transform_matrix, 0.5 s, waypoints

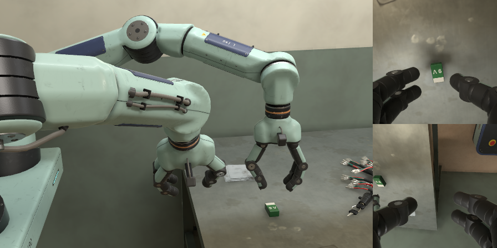R 519 -92 172, 11 58 -81, -99 10 -7, 53, tips 0 -38 177, 15 37 178, -15 37 178. L 752 19 101, 2 0 -100, -99 10 -2, 44, tips 0 34 176, 15 -32 178, -15 -33 178. Camera 424 -954 606, 10 94 -32, 99 -11 -3
right matrix: -0.040 -0.993 0.111 0.519 -0.811 0.097 0.577 -0.092 -0.584 -0.067 -0.809 0.172; gripper: 0.053; thumb: 0.000 -0.038 0.177; index: 0.015 0.037 0.178; middle: -0.015 0.037 0.178
left matrix: -0.101 -0.995 0.018 0.752 -0.995 0.101 0.002 0.019 -0.003 -0.018 -1.000 0.101; gripper: 0.044; thumb: 0.000 0.034 0.176; index: 0.015 -0.032 0.178; middle: -0.015 -0.033 0.178

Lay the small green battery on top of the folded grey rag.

right matrix: -0.040 -0.993 0.111 0.519 -0.811 0.097 0.577 -0.092 -0.584 -0.066 -0.809 0.172; gripper: 0.052; index: 0.015 0.036 0.178
left matrix: 0.005 -1.000 0.019 0.750 -1.000 -0.005 0.000 0.035 0.000 -0.019 -1.000 0.029; index: 0.015 -0.033 0.178
